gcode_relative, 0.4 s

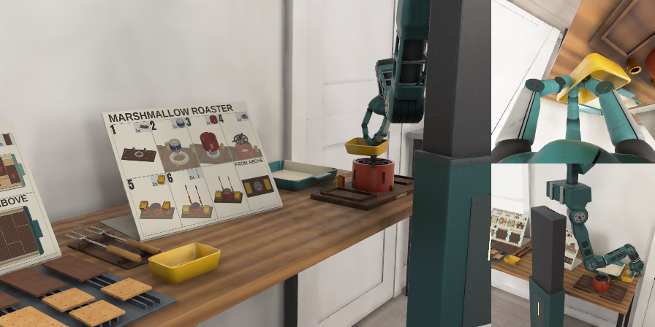R 486 -174 114, 23 21 -95, -44 89 9, 0, tips 0 -11 151, 6 3 151, -5 3 152. Base. Camera -1020 910 408, 90 -39 -20, -40 -92 0

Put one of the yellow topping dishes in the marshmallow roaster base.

G91 G1 X-81.7 Y-16.2 Z-10.3 A6.9 B2.3 C-0.9 S29.1
